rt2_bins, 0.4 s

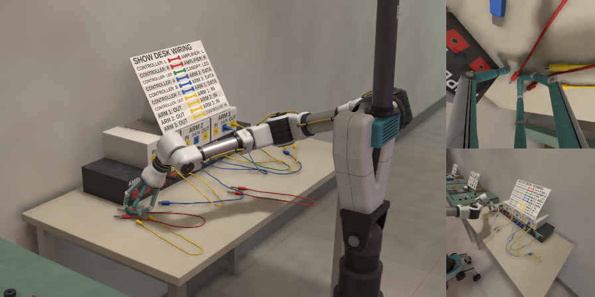R 765 124 10, 49 17 -85, -49 87 -11, 18, tips 0 -35 199, 2 1 198, -8 3 200. Base. Camera -568 1484 940, 54 -76 -35, -81 -58 1

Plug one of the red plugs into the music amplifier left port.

0 128 128 128 128 128 128 238 128 132 129 124 126 128 131 127 129 128 128 128
